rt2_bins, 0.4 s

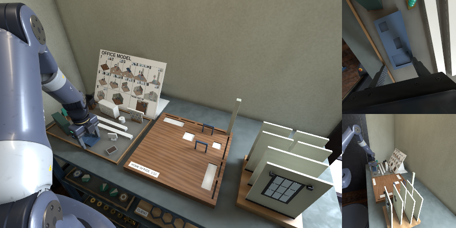R 437 275 32, 1 0 -100, 99 -14 1, 70. Base. Camera 61 -262 660, 71 28 -65, 37 -93 1

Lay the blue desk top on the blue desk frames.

0 129 130 136 128 128 130 86 128 128 128
